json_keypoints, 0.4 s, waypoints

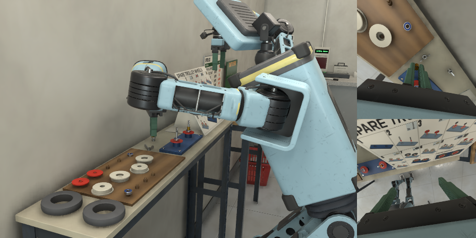R 365 -300 285, 0 0 -100, 0 -100 0, 110. L 488 106 69, 1 0 -100, 57 -82 1, 11. Base. Camera -41 1190 421, 36 -90 -24, -93 -38 2
{"right": {"points": [365.5, -300.4, 404.9, 365.5, -235.4, 284.9, 365.5, -365.4, 284.9]}, "left": {"points": [486.8, 106.9, 189.4, 496.4, 93.8, 69.5, 478.9, 119.0, 69.3]}, "base": [0.0, 0.0, 0.000]}

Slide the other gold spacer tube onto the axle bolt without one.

{"right": {"points": [365.4, -300.4, 404.9, 365.4, -235.4, 284.9, 365.4, -365.4, 284.9]}, "left": {"points": [423.7, 34.7, 232.8, 426.1, 24.9, 112.8, 421.4, 44.3, 112.8]}, "base": [-0.1, 0.2, 0.000]}
